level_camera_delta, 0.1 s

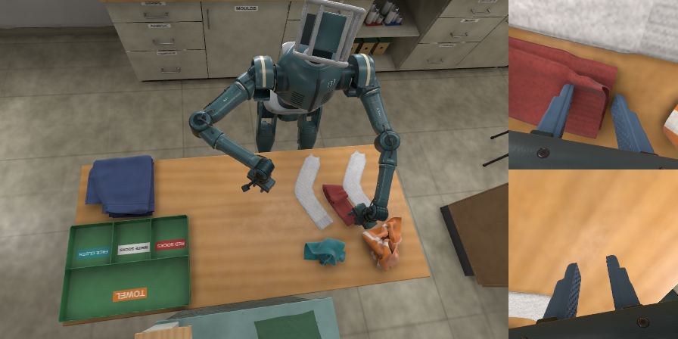R 114 1161 401, 0 100 0, -79 0 61, 30. L 592 1307 303, -7 99 11, 52 13 -84, 43. Base. Camera 1323, 7 92 38, 100 -8 0

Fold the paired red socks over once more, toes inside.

R500500499500500500500 L498504503501500500460 B500500500
